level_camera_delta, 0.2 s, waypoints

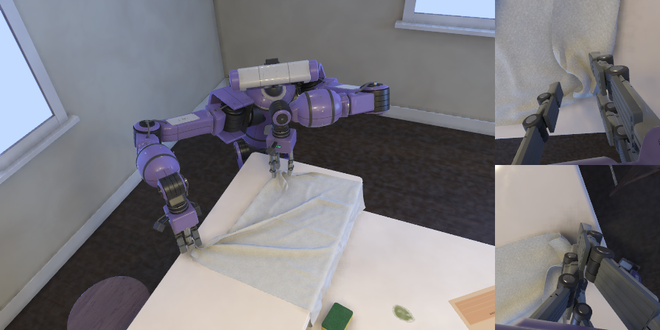R -296 1084 842, 5 99 -13, -48 14 87, 0. L 29 1047 1141, -1 100 -3, -95 0 32, 41. Camera 1111, -7 66 75, 100 10 0

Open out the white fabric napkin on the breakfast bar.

R500501500499500499500 L499519499503499499500
